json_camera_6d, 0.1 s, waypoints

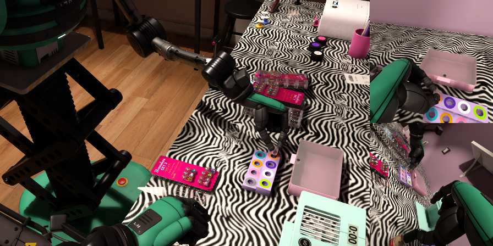R 12 185 548, 57 54 62, 54 -81 22, 40, tips 15 9 125, 15 84 126, 6 43 74, -10 40 66, -22 40 60. L 211 50 791, 16 98 13, -97 18 -15, 0, tips 16 -37 124, 16 -57 126, 7 -44 65, -10 -42 57, -21 -41 52. Camera 614, 0 -75 -66
{"right": {"position": [0.012, 0.185, 0.548], "rotation": [-0.625, -0.210, 0.752, 0.537, -0.814, 0.219], "gripper": 0.040, "thumb": [0.015, 0.009, 0.125], "index": [0.015, 0.084, 0.126], "middle": [0.006, 0.043, 0.074], "ring": [-0.010, 0.040, 0.066], "little": [-0.022, 0.040, 0.060]}, "left": {"position": [0.211, 0.050, 0.791], "rotation": [0.171, 0.107, -0.979, -0.972, 0.178, -0.151], "gripper": 0.000, "thumb": [0.016, -0.037, 0.124], "index": [0.016, -0.057, 0.126], "middle": [0.007, -0.044, 0.065], "ring": [-0.010, -0.042, 0.057], "little": [-0.021, -0.041, 0.052]}}

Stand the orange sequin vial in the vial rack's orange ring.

{"right": {"position": [0.012, 0.184, 0.548], "rotation": [-0.624, -0.208, 0.754, 0.539, -0.812, 0.222], "gripper": 0.039, "thumb": [0.015, 0.008, 0.124], "index": [0.015, 0.084, 0.126], "middle": [0.006, 0.043, 0.073], "ring": [-0.010, 0.040, 0.066], "little": [-0.021, 0.039, 0.059]}, "left": {"position": [0.210, 0.053, 0.792], "rotation": [0.161, 0.112, -0.981, -0.974, 0.175, -0.140], "gripper": 0.000, "thumb": [0.015, -0.043, 0.122], "index": [0.017, -0.050, 0.123], "middle": [0.007, -0.044, 0.066], "ring": [-0.011, -0.042, 0.059], "little": [-0.022, -0.041, 0.053]}}
